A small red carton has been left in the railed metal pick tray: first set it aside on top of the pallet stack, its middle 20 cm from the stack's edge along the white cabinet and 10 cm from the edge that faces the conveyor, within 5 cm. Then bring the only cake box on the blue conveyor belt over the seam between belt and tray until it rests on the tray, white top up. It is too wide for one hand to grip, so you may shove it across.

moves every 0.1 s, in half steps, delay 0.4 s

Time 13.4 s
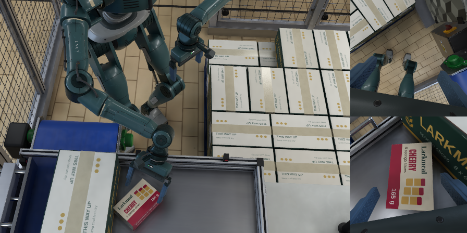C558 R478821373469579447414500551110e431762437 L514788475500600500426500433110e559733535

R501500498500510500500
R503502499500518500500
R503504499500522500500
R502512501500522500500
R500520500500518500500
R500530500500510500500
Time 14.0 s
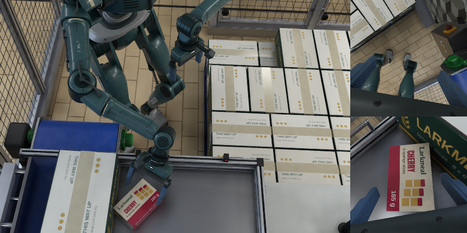C558 R478821372465579449417500556110e435762437 L514788475500600500426500433110e559733535

R500534500
R500536500
R500532500
R502524501
R500516500
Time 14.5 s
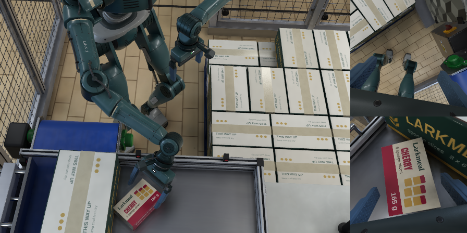C558 R478826372458579455426500568110e443766440 L514788475500600500426500433110e559733535

hold
R500502500
hold
R500500500500500500470
hold
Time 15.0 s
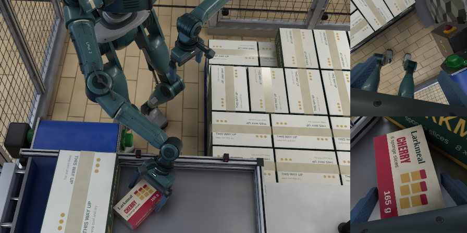C558 R478833372458579455426500568110e444768441 L514788475500600500426500433110e559733535

hold
hold
hold
hold
hold
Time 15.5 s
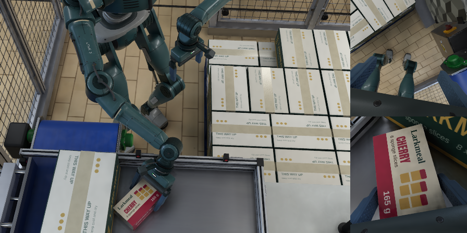C558 R478833372458579455426500568091e444768441 L514788475500600500426500433110e559733535

R500500500500500500491
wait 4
R500492500 L505500509
R500482500 L512498518
R500460500 L525496533
R500442500 L534494546
R502420501 L541492560
R501408503 L548490569
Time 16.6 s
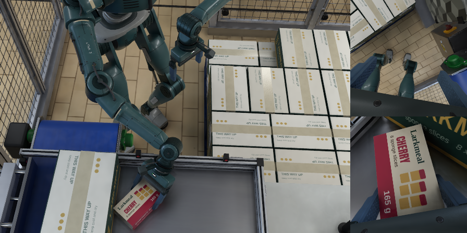C558 R478832372458579455426500568087e444768441 L514788476500600500426500433110e560733537

R500404509 L555490579
R500410515499496502500 L557490582
R509426524499490502500 L558490585
R519448535500482500500 L559490583
R533474543500474500500 L556490580e528498595
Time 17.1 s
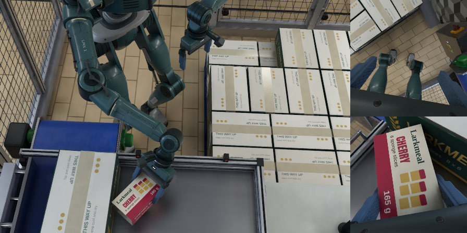C558 R478814373459579455426500567087e438758437 L525786490500600500426500433110e572732552

R542492547500468500500 L551492573
R550502551500464500500 L543492565
R552504551500462500500 L539494555
R552504551500462500500 L529494539
R552504551500462500500 L517498525
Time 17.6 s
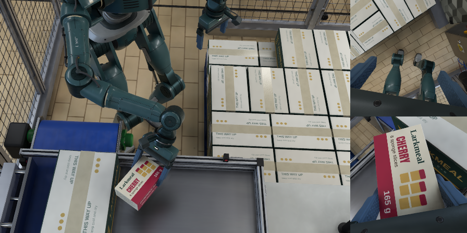C558 R484800381466579449417500555087e432753436 L540783511500600499426500433110e581732577

R552504551500462500500e504494500 L508498512
R553504552500462500500
R553502554500462500500
R552504556500462500500
R553504554500462500500
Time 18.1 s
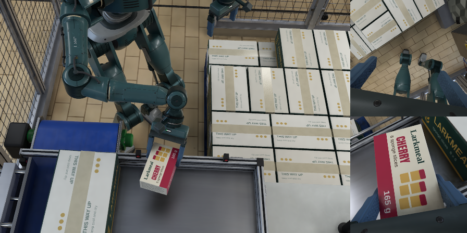C558 R497801394486579440403500524087e431753435 L548782522500600500426500433110e582734589

R553504554500460500500
R552502556500460500500
R552502556500462500500
R552502556500464500500
R552504556501462498500
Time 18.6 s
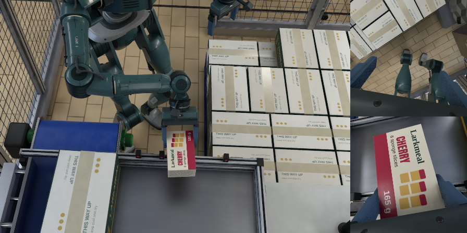C558 R511802408507579439401500489087e433754436 L548782522500600500426500433110e582734589

R552502556501462498500e518496504
R552502556500462500500
R553502559500462500500
R551504558500462500500
R551504558501462498500
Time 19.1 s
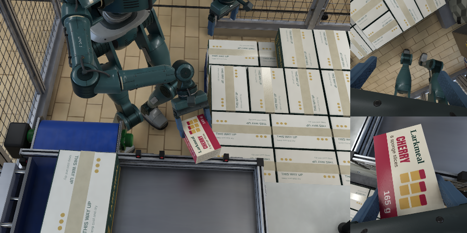C558 R525803422528579445411500455087e438754437 L548782522500600500426500433110e582734589

R549508557501464498500
R547522561500466500500
R546540560500470500500e536514514
R544560559501474498500
R542574558499476497500 L500500500
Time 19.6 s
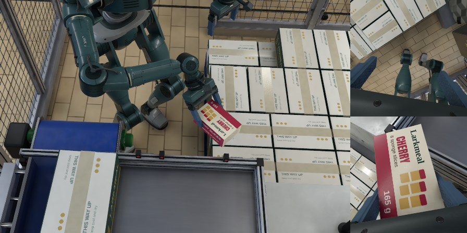C558 R539804437544579458431500428087e444755438 L548782522500600500426500433110e582734589

R540586562498478499500
R539590559500480500500
R541592560501480498500
R539594559501482498500e540550542
R537594560500484500500e542548547
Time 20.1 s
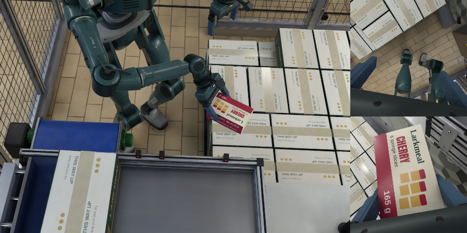C558 R551819452554579470452500413087e454764444 L548782522500600500426500433110e582734589

R536594557500486500500e542550554
R536596553e540556564
R533596550499496497500e541556571
R530596546
R522592538
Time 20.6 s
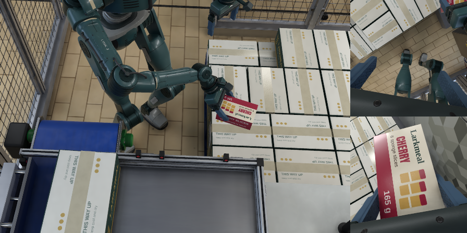C558 R562843468557579480467500406087e465777455 L548782522500600500426500433110e582734589

R516580527
R510564517
R504542506
R500526500
R501510498 L500500500
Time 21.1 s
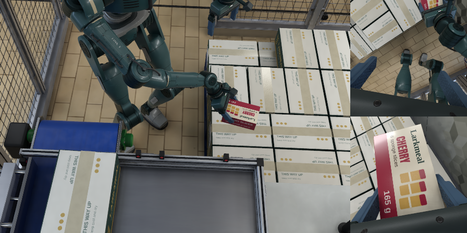C558 R570868479559579481470500405087e474791475 L548782522500600500426500433110e582734589

hold
hold
hold
R498502499 L500502500
R500508500e501506498 L500510500e500506500
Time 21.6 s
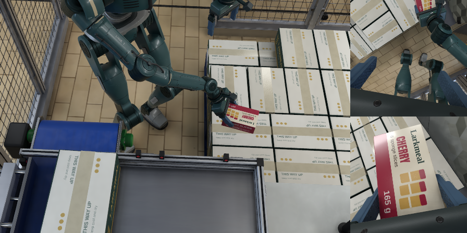C558 R571877481559579481469500405087e476794481 L548782522500600500426500433110e582734589

R500520500e501518498 L500520500e500516500
R500530500e501530498 L500530500e500530500
R500538500e500538500 L500538500e500538500
R500548500e501544507 L500548500e500544500
R502550501e502548510 L500552500e500546500
R502546501e501546507 L500548500e500546500
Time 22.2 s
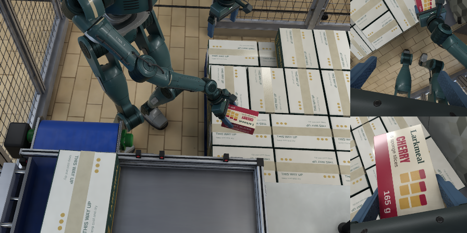C558 R571881481559579481469500405087e476797481 L548786522500600500426500433110e582737589

R500542500e500542500 L499544502e500544500
R500542500e500542500 L499542502e500542500
R500540500e499542497 L500540500e500542500
R500540500e499542497 L500540500e500542500
R501540498e499542497 L500540500e500542500
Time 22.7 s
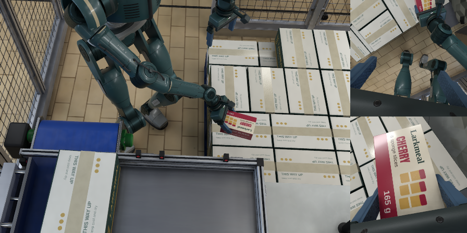C558 R571893481558579481469500405087e476809483 L548798522500600500426500433110e582749589

R501542498e499542497 L500542500e500542500
R500542500e499544497 L500544500e500544500
R500544500e500544500 L500546500e500544500
R500542500e499542497 L500542500e500542500
R499544502e500546500 L500544500e500544500
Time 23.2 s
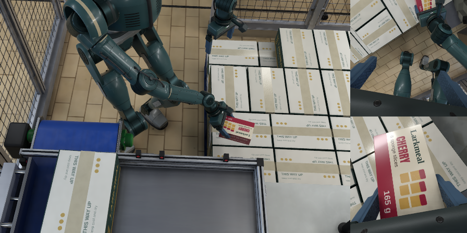C558 R571904481559579481469500405087e476820483 L548810522500600500426500433110e582760589

R500540500e499542497 L500540500e500542500
R500542500e500544500 L500542500e500544500
R500540500e499542497 L500540500e500542500
R500540500e499542497 L500542500e500542500
R501540498e501542498 L500542500e500542500
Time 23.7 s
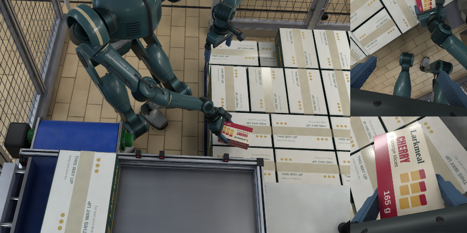C558 R571916481558579481469500405087e476831483 L548821522500600500426500433110e582772589

R500544500e500544500 L498544499e500544500
R500542500e499544497 L498542499e500542500
R502532501e498540490 L500532500e500538500
R501520498e497530488 L500522500e500530500
R500510500e499516493 L500512500
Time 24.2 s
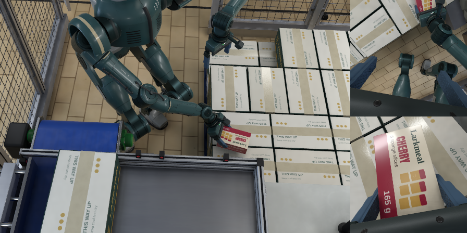C558 R571927481558579481469500405087e476843483 L548832522500600500426500433110e582783589

hold
hold
hold
R500504500
R500508500
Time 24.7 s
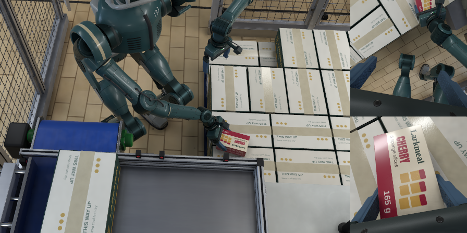C558 R571932481559579481469500405087e476849481 L548837522500600500426500433110e582789589

R500510500
R500510500
R500512500
R499512502
R500512500
R500516500
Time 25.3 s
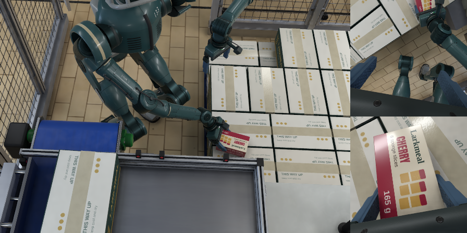C558 R571934481559579481469500405087e476850483 L548837522500600500426500433110e582789589

R500520500
R500498500
R497498501
hold
hold
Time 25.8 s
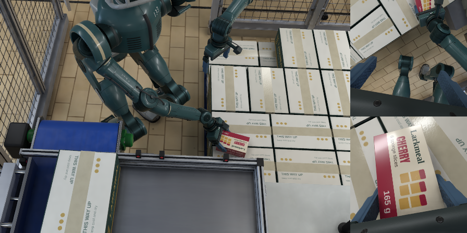C558 R571935481559578480469499405086e477850485 L548837522500600500426500433110e582789589

hold
hold
R500500500500500500500
hold
hold
hold
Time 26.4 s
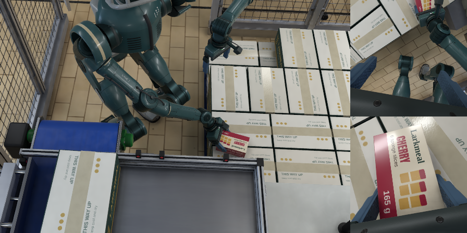C558 R571935481559579480469499405087e476850484 L548837522500600500426500433110e582789589

hold
hold
hold
hold
R500500500500500500523
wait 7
R500490500
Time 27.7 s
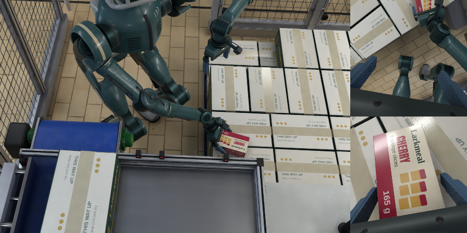C558 R571935481559579480469499405110e477850484 L548838522500600500426500433110e582789589

R500478500502500501500
R502458496
R506440492
R516422483500504500500
R524410476500506500500
R529402469500506500500
R524400465502508501500
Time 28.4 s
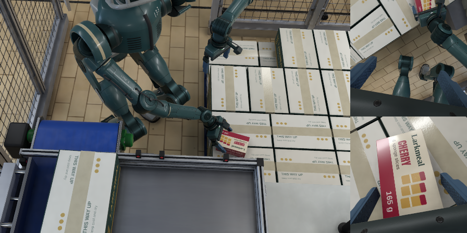C558 R571929480558579481469500405110e475847477 L548838522500600500426500433110e582789589

R514396469502508501500e504442460
R501394472499506502500
R492390474499506502500
R486390478502506501500
R484388477502506501500
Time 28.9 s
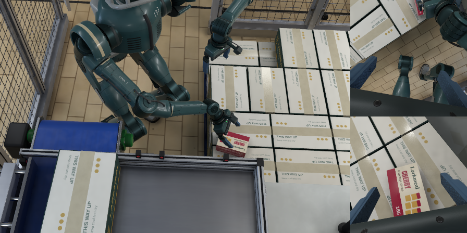C558 R577904473557579478464501407110e477834467 L548838522500600500426500433110e582789589

R484390477499506502500
R481390478499508502500
R476392476500510500500e483436470
R465398471502512501500e474440469
R454406466501514503500
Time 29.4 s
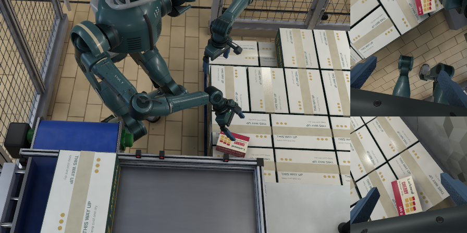C558 R574875467555580476459501409110e473819456 L548838522500600500426500433110e582789589

R439414460501518503500
R428422455500522500500
R423426452500524500500
R422426454501524503500
R423426452501524503500
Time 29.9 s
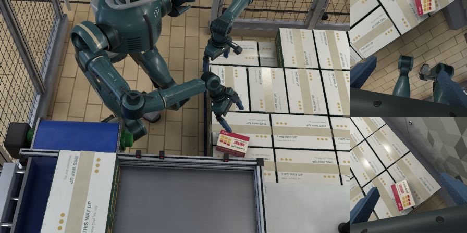C558 R564848460552580470450501414110e465805448 L548837522500600500426500433110e582789589

R423426452501524503500
R420426453501524503500
R422426454501524503500
R419430451502524501500
R418434448502524501500
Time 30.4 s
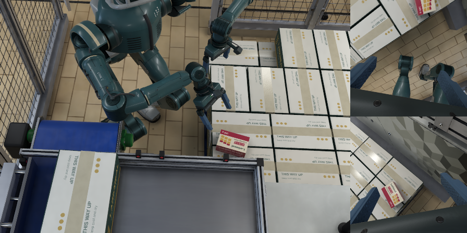C558 R544828449545580460433501426110e450795441 L548838522500600500426500433110e582789589

R414446447502524501500
R411456443502522501500e427480492
R408470437502522501500
R405480434501522498500
R405486434501520498500
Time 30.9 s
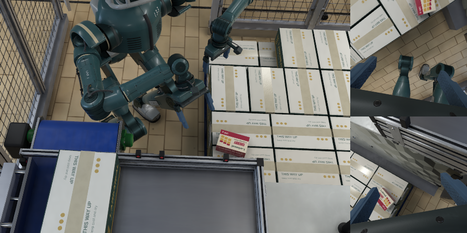C558 R522809437535581453419501441110e435788437 L548838522500600500426500433110e582789589

R406488432501520498500
R404486431503520499500
R403486433503520499500
R403486433501520498500
R405486434501520498500
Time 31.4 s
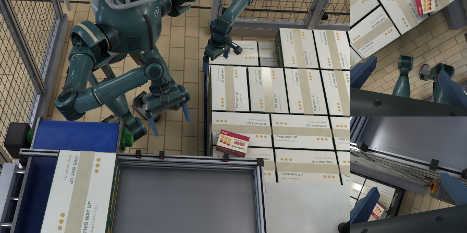C558 R498802421527581448409503458110e413788437 L548838522500600500426500433110e582789589

R403486433502522496500
R403486433502522496500
R405486434501520498500
R405486434501520498500e456500520
R407490434499518497500
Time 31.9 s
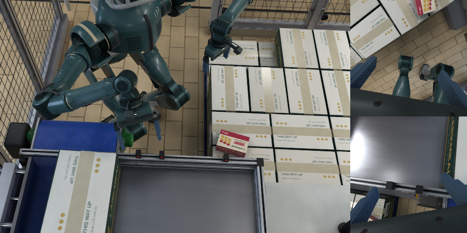C558 R472799403519582446403506475110e395792440 L548838522500600500426500433110e582789589

R408496435499518497500
R415504440500516496500
R418510444500514496500
R421516445500510496500
R423520446500510496500
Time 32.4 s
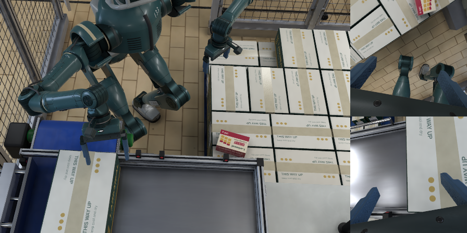C558 R447796386512582444401509492110e384793445 L548838522500600500426500433110e582790589

R433518453500508496500
R442514459499508497500
R458510471499506497500
R473508482
R488502492
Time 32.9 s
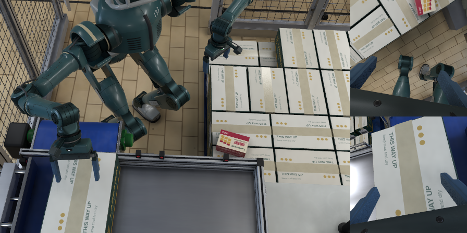C558 R426800372509582443401513503110e378797449 L548838522500600500426500433110e582790589

hold
hold
hold
hold
R500504504500502500500
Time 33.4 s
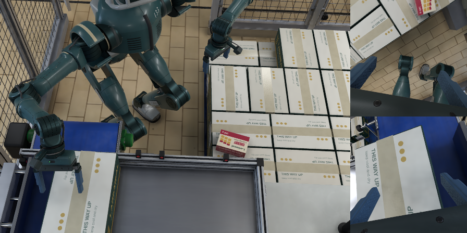C558 R417802367509582443401515506110e376797449 L548838522500600500426500433110e582790589

R500506509
R500516511498502499500
R502524510
R504532506
R506532501
R510530498
R513524495
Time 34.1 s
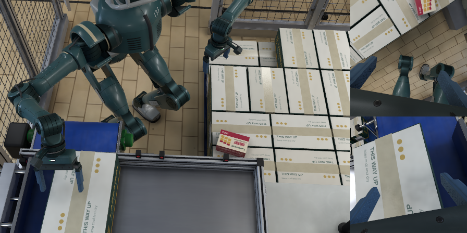C558 R417804368508581442401515507110e374799451 L548838522500600500426500433110e582790589

R518516493500496500500
R525516487
R529516484502494501500
R524516486
R520516489
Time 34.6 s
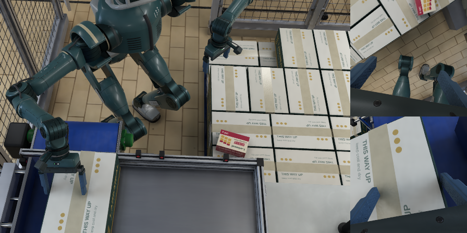C558 R419810368508581441401515508110e373800452 L548837522500600500426500433110e582789589

hold
hold
hold
R516514494
R523512493
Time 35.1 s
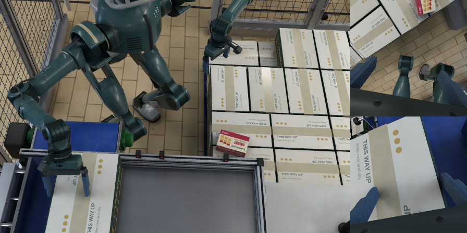C558 R421810367509581441401515506110e375799451 L548837522500600500426500433110e582790589

R539512491
R553510493
R568510495
R581510495e544488474
R589510496e552482473
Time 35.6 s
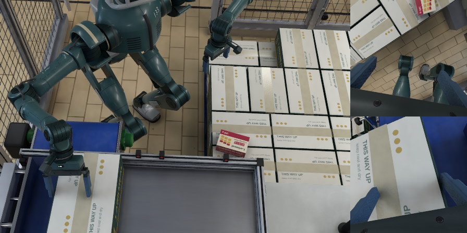C558 R424810366509580441401516506110e376799449 L548837522500600500426500433110e582790589

R591512497e556484472
R597512497502496501500e563492471
R602512497
R604512498
R607512495
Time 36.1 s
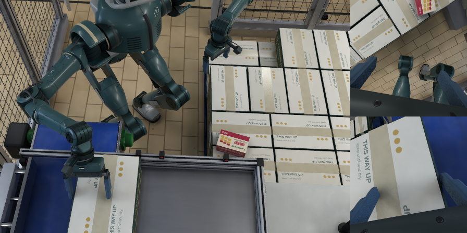C558 R442810365509581441401515506110e387796443 L548837522500600500426500433110e582790589

R601512495
R595512494
R586510494
R571512497
R547512499
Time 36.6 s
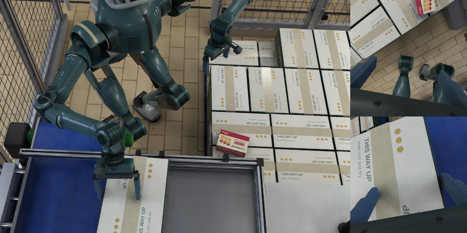C558 R465810364509581442401515507110e405794437 L548837522500600500426500433110e582789589

R531512499
R518512499
hold
hold
R507504499
